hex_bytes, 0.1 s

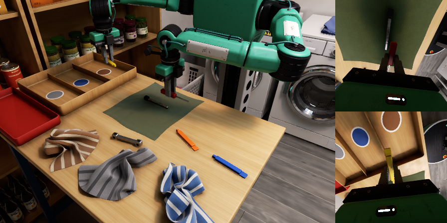R -253 428 982, 0 100 1, 78 0 62, 15. L 7 482 803, 1 100 0, 63 -1 77, 17. Base. Camera 551, 0 58 81, 100 1 0

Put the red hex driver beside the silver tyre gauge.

800800800800800800E2A8817FC8207F880E7EFDE6800800800
